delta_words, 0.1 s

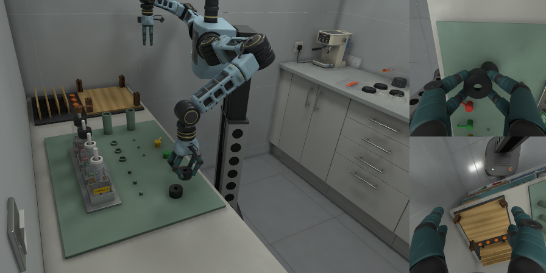R -292 388 1778, 0 100 0, 14 0 -99, 112, tips 19 -66 131, 19 66 131, -19 66 131, -19 -66 131. L -29 629 888, 0 100 0, -87 0 -48, 29, tips 19 23 131, 19 -22 131, -19 -23 131, -19 23 131. Base. Camera 736, 3 48 88, 100 -6 0

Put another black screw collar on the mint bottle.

R left 1 L left 66 up 34 away 8 ccw 27 close 15t500493498i500512496m500513496r500488496 B500500500
